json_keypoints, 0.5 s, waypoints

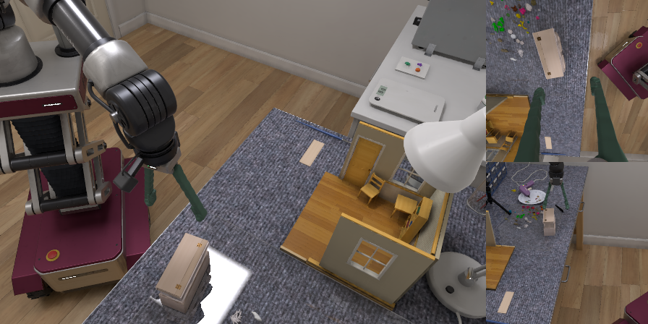R 598 400 181, 0 7 -100, -55 -83 -6, 96. Camera 1007 416 746, -65 19 -74, 24 97 4
{"arm": {"points": [598.1, 391.8, 300.7, 630.2, 448.7, 184.6, 566.3, 352.3, 177.5]}}

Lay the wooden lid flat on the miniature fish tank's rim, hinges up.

{"arm": {"points": [592.9, 388.3, 305.4, 624.7, 445.1, 189.1, 560.8, 348.6, 182.3]}}
